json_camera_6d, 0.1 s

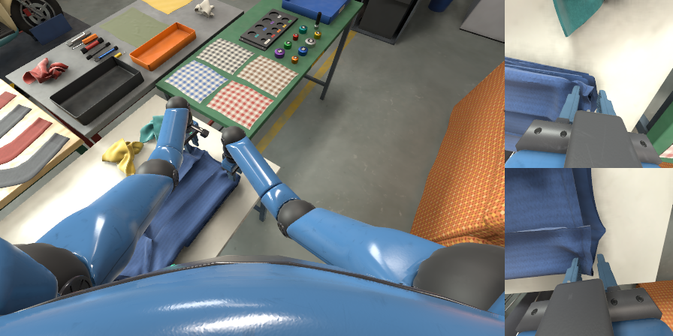R -67 24 905, -4 53 85, 57 -69 45, 32. L -256 -91 969, -2 51 86, 57 -70 43, 35. Base. Head 0 62. Camera 1666, 0 -47 -88
{"right": {"position": [-0.067, 0.024, 0.905], "rotation": [-0.821, -0.500, 0.275, 0.569, -0.688, 0.451], "gripper": 0.032}, "left": {"position": [-0.256, -0.091, 0.969], "rotation": [-0.822, -0.498, 0.277, 0.570, -0.701, 0.430], "gripper": 0.035}, "base": [0.000, 0.000, 0.000], "head": [0.000, 1.078]}

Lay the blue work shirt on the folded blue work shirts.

{"right": {"position": [-0.057, 0.012, 0.913], "rotation": [-0.821, -0.498, 0.279, 0.571, -0.716, 0.403], "gripper": 0.038}, "left": {"position": [-0.246, -0.103, 0.976], "rotation": [-0.822, -0.501, 0.272, 0.570, -0.720, 0.396], "gripper": 0.038}, "base": [0.000, 0.000, 0.000], "head": [0.000, 1.078]}
